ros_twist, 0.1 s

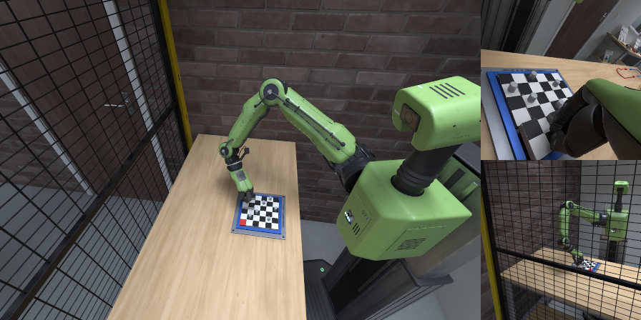R 394 -283 49, -3 6 -100, -39 92 6, 5, tips 15 37 125, 24 56 126, 6 59 126, -10 40 63. Base. Camera 473 301 803, -7 -73 -67, -100 9 0

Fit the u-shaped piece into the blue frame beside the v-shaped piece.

twist: {linear: {x: -0.002, y: -0.005, z: -0.030}, angular: {x: 0.00, y: 0.00, z: 0.00}}
gripper: {position: 0.000}
thumb: {thumb_x: 0.000, thumb_y: 0.000, thumb_z: 0.000}
index: {index_x: 0.000, index_y: 0.000, index_z: 0.000}
middle: {middle_x: 0.000, middle_y: 0.000, middle_z: 0.000}
ring: {ring_x: 0.000, ring_y: 0.000, ring_z: 0.000}
cmd_vel: {linear: {x: 0.000, y: 0.000}, angular: {z: 0.00}}
